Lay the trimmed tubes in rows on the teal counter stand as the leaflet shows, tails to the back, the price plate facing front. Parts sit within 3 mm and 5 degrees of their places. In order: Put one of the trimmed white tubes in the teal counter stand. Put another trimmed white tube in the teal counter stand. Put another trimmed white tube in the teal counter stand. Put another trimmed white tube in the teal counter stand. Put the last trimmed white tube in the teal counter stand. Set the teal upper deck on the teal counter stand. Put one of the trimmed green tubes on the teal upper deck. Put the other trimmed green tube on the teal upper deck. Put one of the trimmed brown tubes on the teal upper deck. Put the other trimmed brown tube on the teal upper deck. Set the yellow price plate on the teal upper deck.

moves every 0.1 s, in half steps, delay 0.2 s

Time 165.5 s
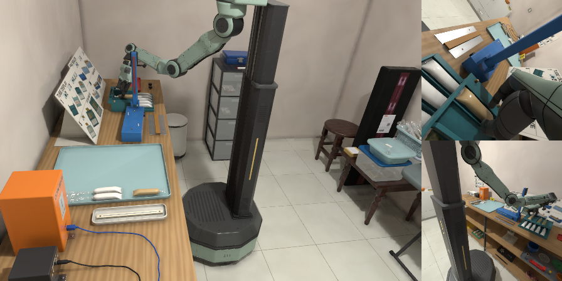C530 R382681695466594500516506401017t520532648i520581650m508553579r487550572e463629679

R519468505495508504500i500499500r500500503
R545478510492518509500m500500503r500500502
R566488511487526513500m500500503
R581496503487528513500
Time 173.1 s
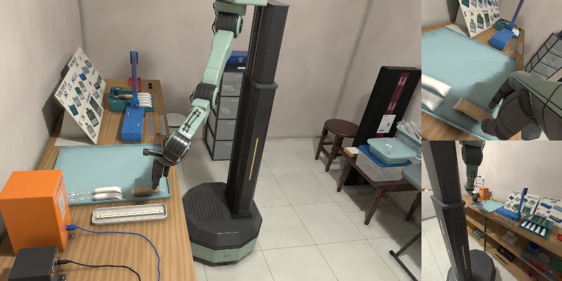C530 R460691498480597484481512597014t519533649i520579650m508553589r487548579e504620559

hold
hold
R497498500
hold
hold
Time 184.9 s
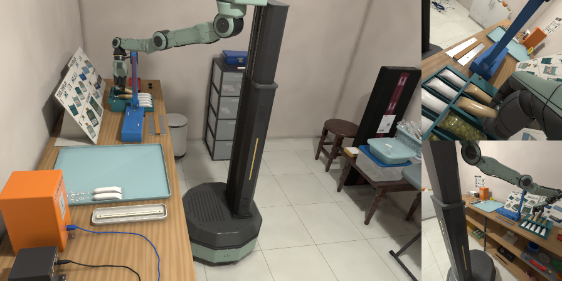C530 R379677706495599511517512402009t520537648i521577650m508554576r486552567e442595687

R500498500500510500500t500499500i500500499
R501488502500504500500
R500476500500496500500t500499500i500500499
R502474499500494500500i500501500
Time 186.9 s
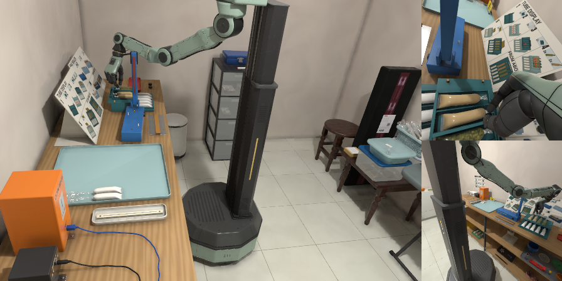C530 R371672706514596523446527420000t520542648i522569649m508553589r486548579e450615679

R493518501505530496500t500498501
R498516501503516500500
R500510500501506502500i500501500
R500502500500502500500
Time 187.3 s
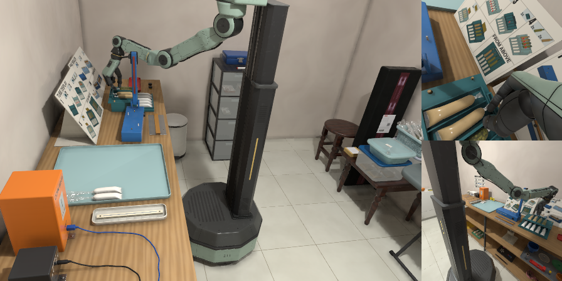C530 R370676706522595522430531436002t519541649i521571650m508553589r486548580e451618677

hold
hold
R500506500
R502512499
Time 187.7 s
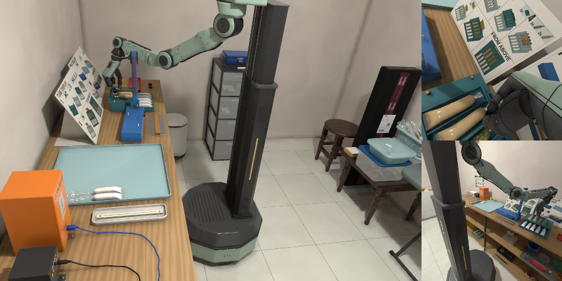C530 R370677706522595522429531437003t520541649i521572650m508553589r486548580e451618677

R502514499
R502510499
R502506499
hold
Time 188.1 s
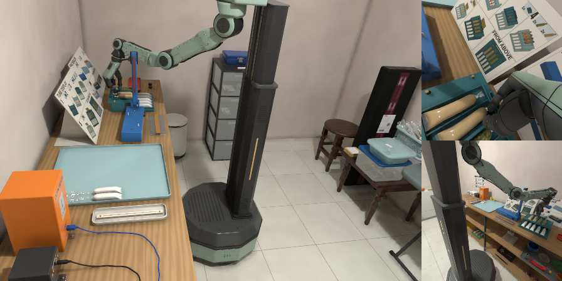C530 R370679705522595522429531437003t520541649i521572650m508553589r486548580e451618677

hold
hold
R503500500
R506498501
R507500502
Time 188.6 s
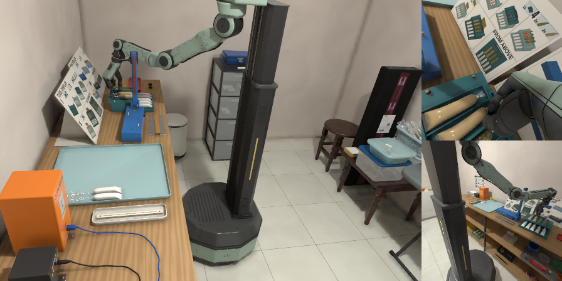C530 R370680705522595522429531437003t520541649i521572650m508553589r486548580e451618677

R507500502
R506500501
R506500501
R507500502
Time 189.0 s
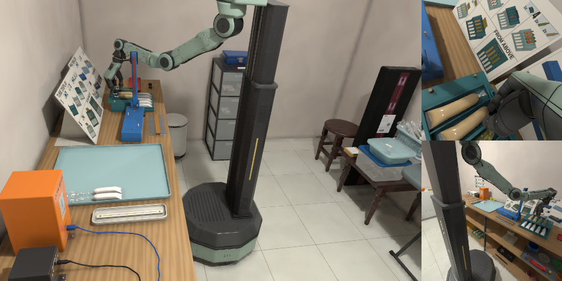C530 R372680706522595522429531437003t520541649i521572650m508553589r486548580e453620677

R507498502
hold
R504500499
hold
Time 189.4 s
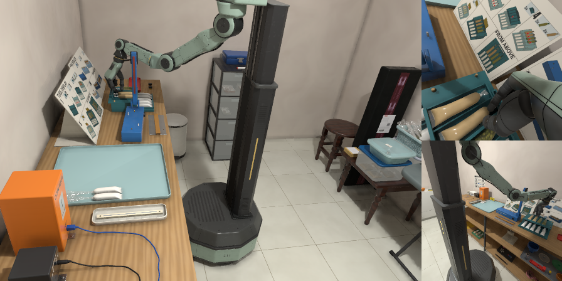C530 R373679706522595522429531437003t520541649i521572650m508553589r486548580e454621677

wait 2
R501500502
R503500500
R503500500
hold
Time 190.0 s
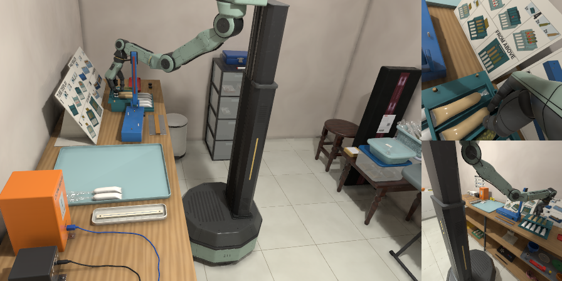C530 R373680706522595522429531437003t520541649i521572650m508553589r486548580e454622677

hold
R503500500
R504500499
hold
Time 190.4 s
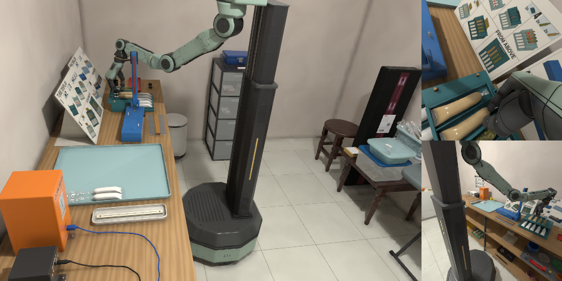C530 R374680706522595522429531437003t520541649i521572650m508553589r486548580e454622677

hold
hold
R501500502
R504500502
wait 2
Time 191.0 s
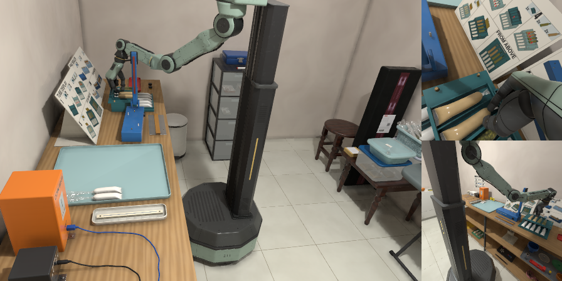C530 R374680706522595522429531437003t520541649i521572650m508553589r486548580e455623677

hold
R500486500
R500474503
R501472502
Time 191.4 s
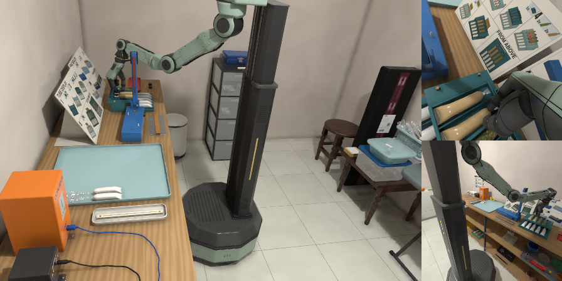C530 R375679706522595522429531437003t520541649i521572650m508553589r486548580e455623677

R502476499
hold
R499496498
hold
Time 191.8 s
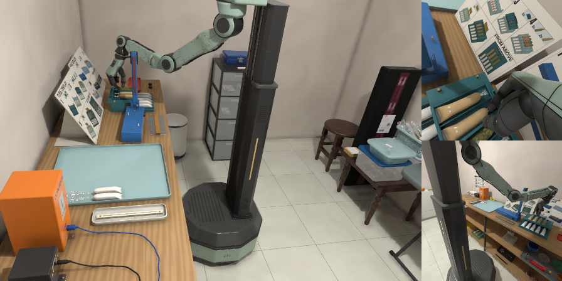C530 R375674706522595522429531437003t520541649i521572650m508553589r486548580e455622677

hold
R515496509505500496500
R532492517506500492500
R545496523510500490500
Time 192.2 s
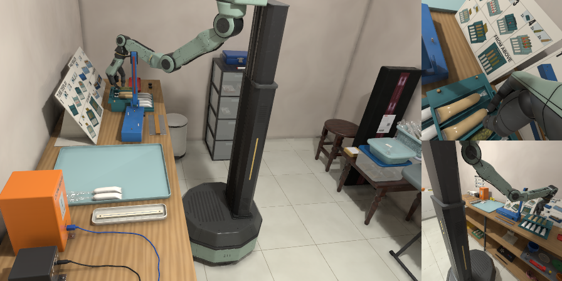C530 R376673707523595523429532437003t520541649i521572650m508553589r486548580e455623677

R548502523513500487500
R537512516508500488500
R522514511505500493500
R509510505
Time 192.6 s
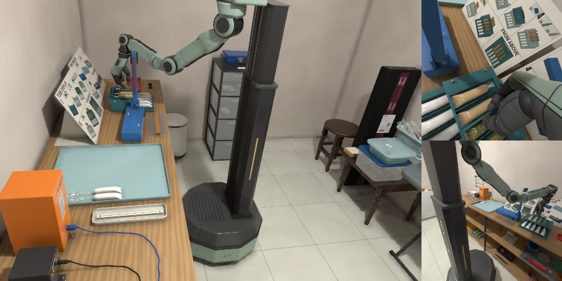C530 R386674712530591529432542440003t520541649i521572650m508553589r486548580e458626677

hold
R500500500
hold
R500502500
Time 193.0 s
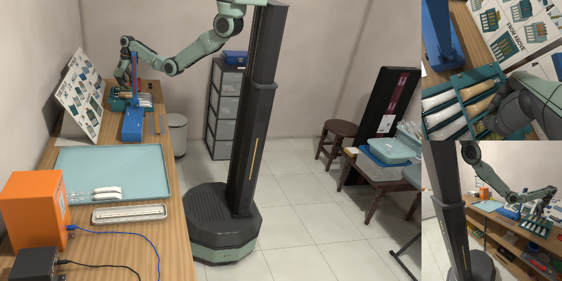C530 R387675713531590530433544440003t520541649i521572650m508553589r486548580e459627676

R499508498
R500514497
R500514497
R499512498
R499506498
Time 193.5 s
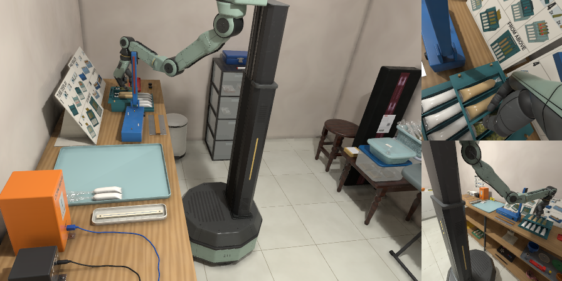C530 R387677712531590530433544440003t520541649i521572650m508553589r486548580e459627676

hold
hold
R500502497
R500504497
R500504497
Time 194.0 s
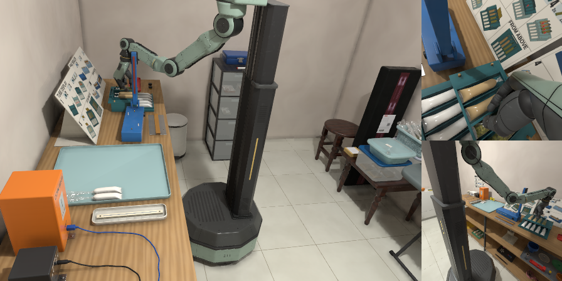C530 R387678712531590530433544440003t520541649i521572650m508553589r486548580e459627676

R502504496
hold
R502504499
Ri499503501
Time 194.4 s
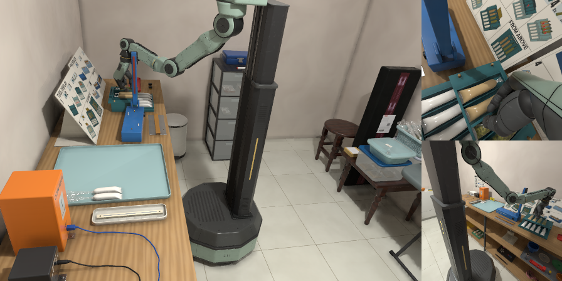C530 R387679712531590530433543440002t520541649i522570650m508553589r486548580e459628675

Ri499504501
R502500499
R502484499i499505501
R499466498i499505501
R497462500i500501500
R500470500i500498500
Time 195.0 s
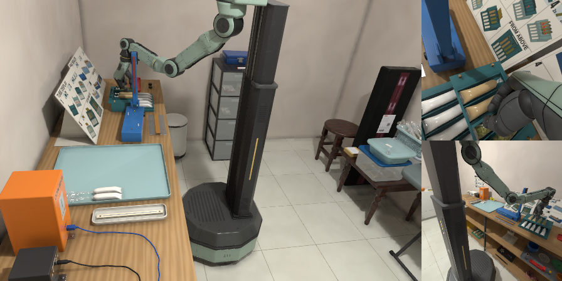C530 R387675711531590530433543440004t520541649i521574650m508553589r486548580e459627676

R502482499
hold
hold
hold
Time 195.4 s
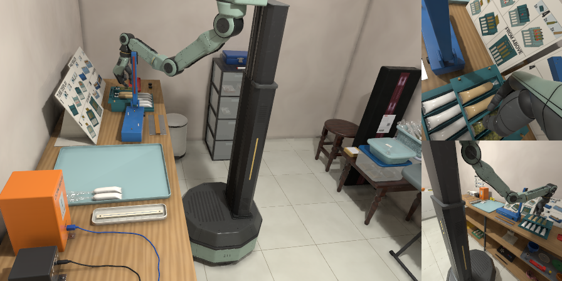C530 R387671711531590530433543440003t520541649i521572651m508553589r486548580e458626676

hold
Rt500494501i500508501m499500504
Rt499478503i500520503m499502523
Rt499460502i503533502m498526549
Rt500457498i506534500m497565552
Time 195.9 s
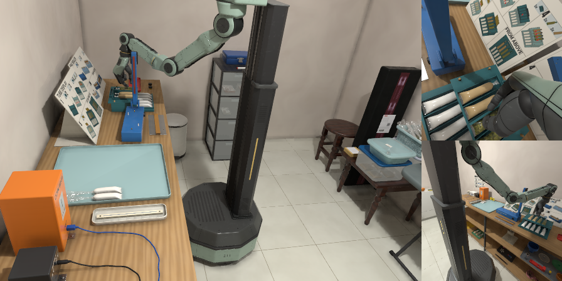C530 R387671711531590530433544440015t519533650i521581652m507552598r486548580e458626676

Rt501470496i506527497m501561532
R500500500t501484496i507519496
Rm503518500
hold
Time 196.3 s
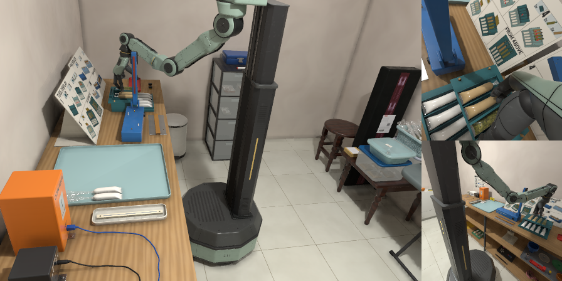C530 R387671711531590530433544440108t520489648i528618651m507616650r486548580e458626676

hold
hold
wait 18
R516486497495504507500t500507501i500499500m500498499
R533474493490506513500t500511501i500495500m500495499
